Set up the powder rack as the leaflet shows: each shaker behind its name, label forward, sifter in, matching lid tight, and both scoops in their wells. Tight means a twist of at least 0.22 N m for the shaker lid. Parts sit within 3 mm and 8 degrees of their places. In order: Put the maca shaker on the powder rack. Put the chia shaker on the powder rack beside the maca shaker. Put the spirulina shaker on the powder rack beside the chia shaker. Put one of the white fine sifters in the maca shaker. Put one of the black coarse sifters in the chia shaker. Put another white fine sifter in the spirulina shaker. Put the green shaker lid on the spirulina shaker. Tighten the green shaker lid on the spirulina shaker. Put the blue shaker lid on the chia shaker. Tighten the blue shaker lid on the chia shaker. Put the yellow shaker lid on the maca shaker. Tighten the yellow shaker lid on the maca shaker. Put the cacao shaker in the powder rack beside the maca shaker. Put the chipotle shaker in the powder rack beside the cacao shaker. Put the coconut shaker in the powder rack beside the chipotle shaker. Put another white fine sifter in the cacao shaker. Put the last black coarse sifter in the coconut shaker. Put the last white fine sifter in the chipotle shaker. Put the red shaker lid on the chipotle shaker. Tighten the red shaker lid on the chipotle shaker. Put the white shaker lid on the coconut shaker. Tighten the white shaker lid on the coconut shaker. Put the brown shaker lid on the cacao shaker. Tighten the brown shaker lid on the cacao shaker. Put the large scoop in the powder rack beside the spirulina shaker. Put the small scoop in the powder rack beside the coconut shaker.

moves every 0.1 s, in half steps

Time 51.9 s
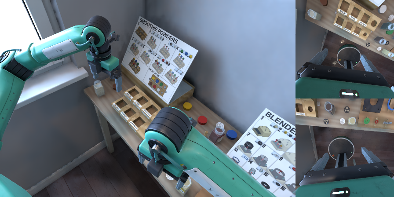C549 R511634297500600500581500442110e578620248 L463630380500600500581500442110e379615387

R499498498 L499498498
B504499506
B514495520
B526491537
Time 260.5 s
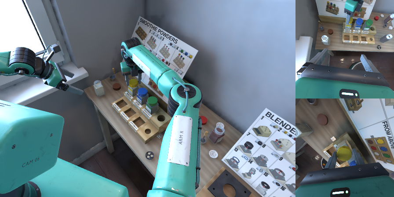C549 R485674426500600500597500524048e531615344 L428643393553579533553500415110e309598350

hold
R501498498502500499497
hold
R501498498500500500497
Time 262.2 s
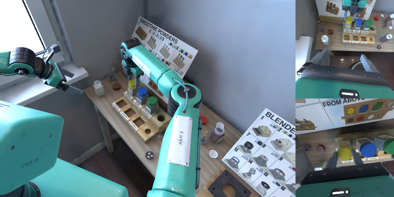C549 R485674426500600500559500419046e531615344 L428643393553579533553500415110e310598350

R501502498500592500500
R501500498502594501500
R501500498502592501500
R502502499500590500500
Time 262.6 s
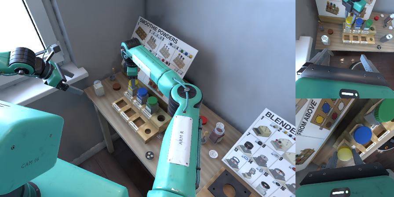C549 R485674426500600500501500400046e531615344 L428643393553579533553500415110e309598350

R502502499500592500500
R502500499502594499500
R502500499502590499500
R502502499502590499500
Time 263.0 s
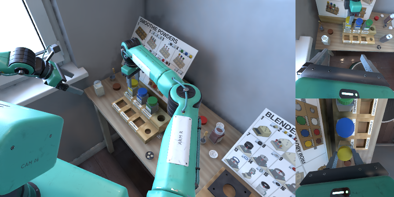C549 R485674426500600499430499429046e531615344 L428643393553579533553500415110e309598350

R502502499502590499500
R502502499502592499500
R502500499502590499500
R502502499502592499500
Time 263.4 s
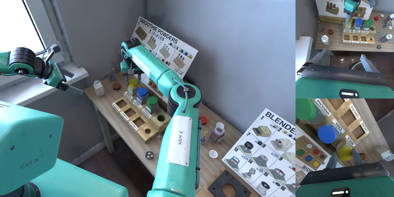C549 R485674426499600500400499491046e531615344 L428643393553579533553500415110e309598350

R502502499502592499500
R501500498502592499500
R501500498500592500500
R502500499500592500500
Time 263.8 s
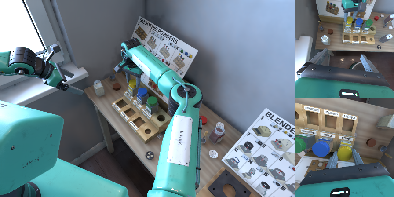C549 R485674426500600500418500558046e531615344 L428643393553579533553500415110e310598350

R502502499500590500500
R501502498502590499500
R501500498502590499500
R502500499500592500500
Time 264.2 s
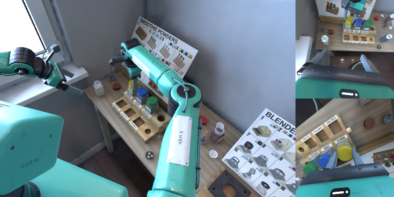C549 R485674426500600500474500597046e531615344 L428643393553579533553500415110e309598350

R502500499500592500500
R501502498502592499500
R501500498502584501500
R504500499502566501500
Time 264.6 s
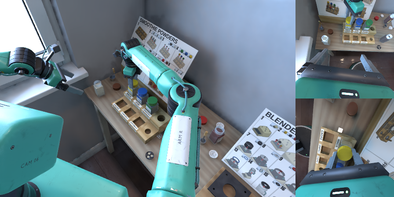C549 R485674426500600500541500591046e531615344 L428643393553579533553500415110e309598350

R504500499502544499500
R502500499502522499500
hold
hold
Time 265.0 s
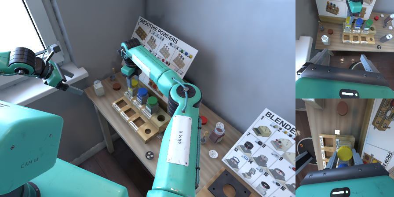C549 R485674426500600500559500580046e531615344 L428643393553579533553500415110e309598350

R503500497502498499510
hold
R501498498500498500500
R501496498500482500500
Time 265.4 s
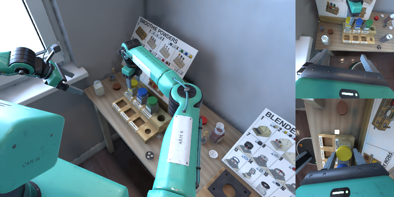C549 R485675426500600500559500581056e531615344 L428643393553579532553500415110e310598350

R501496498500460500500
R501496498500434500500
R501496496502412499500
R501498496502402499500
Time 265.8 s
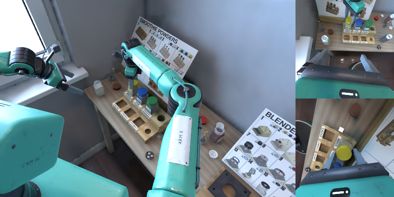C549 R485674426500600500516500599056e531615344 L428643393553579533553500415110e309598350

R501498498500398500500
R501498498500398500500
R501498498500398500500
R501498498500400500500
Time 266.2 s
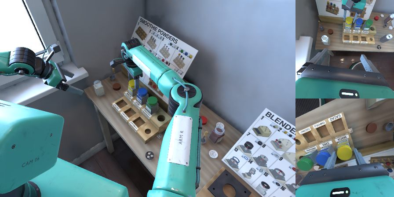C549 R485674426500600500442500581056e531615344 L428643393553579533553500415110e309598350

R501498498500398500500
R501498496500398500500
R499498496500400500500
R501498498500396500500
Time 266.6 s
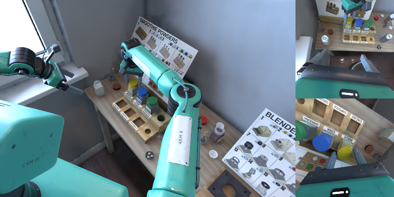C549 R485674426500600500401500516056e531615344 L428643393553579533553500415110e309598350

R501498498501400502500
R501498496501400502500
R501498496502400499500
R501498498502398499500
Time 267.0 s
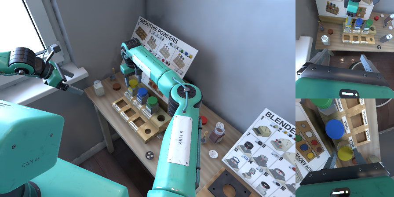C549 R485674426500600500418500443056e531615344 L428643393553579533553500415110e309598350

R502496499500398500500
R501496498500398500500
R501498498500398500500
R503498497500400500500
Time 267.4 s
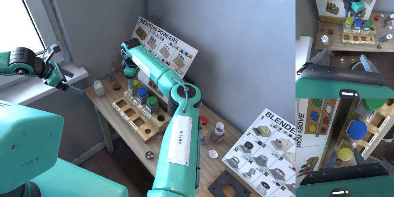C549 R485674426500600500482500402056e531615344 L428643393553579533553500415110e309598350

R501498496500398500500
R501498496500400500500
R501498498500398500500
R501498498500398500500
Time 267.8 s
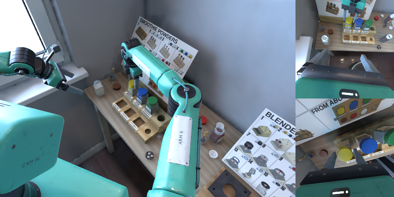C549 R485674426500600500557500418056e531615344 L428643393553579533553500415110e309598350

R499498496500402500500
R501498496500414500500
R501498496500438500500
R501498496500466500500
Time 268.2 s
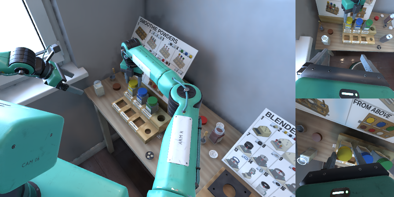C549 R485674426500600500594500467056e531615344 L428643393553579533553500415110e309598350

R501498496500486500500
hold
R501498498500502500495
hold
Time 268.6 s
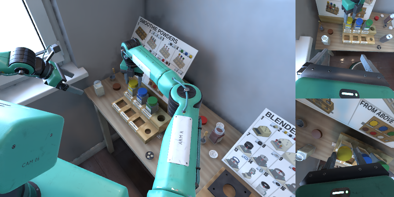C549 R485674426500600500596500473056e531615344 L428643393553579533553500415110e309598350

hold
R501498496500500500495
hold
R501498498502500499495
